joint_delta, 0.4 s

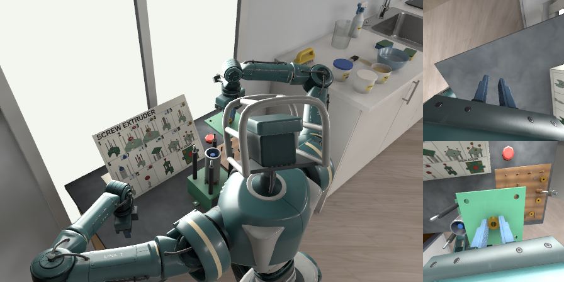R joints 131 49 -106 108 119 -97 50, 394 -211 295, 0 -1 -100, 13 -99 1, 24. L joints 114 67 -123 128 -90 75 115, 352 270 84, 1 -1 -100, 84 -54 1, 22. Torso joints 356. Base. Camera -301 483 1090, 55 -49 -68, -65 -76 2

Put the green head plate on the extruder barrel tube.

R502438509500526528553478 L500500500501500500500500 B500500500
